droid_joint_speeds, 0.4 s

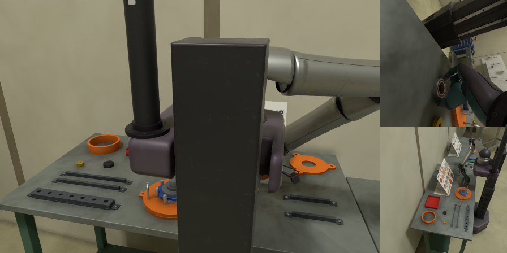R joints 69 96 38 113 -60 53 -158, 213 16 14, 7 48 -87, -97 24 6, 31, tips 12 15 124, 15 76 125, 6 45 62, -10 43 56, -22 41 51. Torso joints 915. Base. Camera -562 -92 586, 89 28 -36, 29 -96 -1

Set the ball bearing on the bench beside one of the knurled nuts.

[0.01, 0.00, 0.00, 0.01, 0.00, 0.00, 0.00, 0.57, 0.007, -0.028, 0.001, -0.001, 0.031, 0.002, 0.000, -0.003, 0.018, 0.003, -0.008, 0.008, 0.001, -0.007, 0.008, 0.000, 0.000, 0.000, 0.000]
